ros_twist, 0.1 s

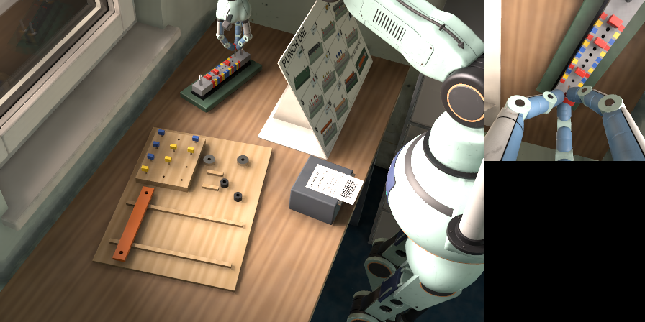R 613 -258 110, -10 4 -99, 95 -29 -10, 5, tips 0 -9 146, 11 5 146, -9 5 147. Base. Camera 85 963 1149, 25 -61 -75, -92 -40 1

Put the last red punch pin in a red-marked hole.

twist: {linear: {x: 0.009, y: -0.002, z: -0.032}, angular: {x: 0.00, y: -0.08, z: 0.09}}
gripper: {position: 0.000}
thumb: {thumb_x: 0.000, thumb_y: 0.000, thumb_z: 0.000}
index: {index_x: 0.000, index_y: 0.000, index_z: 0.000}
middle: {middle_x: 0.000, middle_y: 0.000, middle_z: 0.000}
cmd_vel: {linear: {x: 0.000, y: 0.000}, angular: {z: 0.00}}
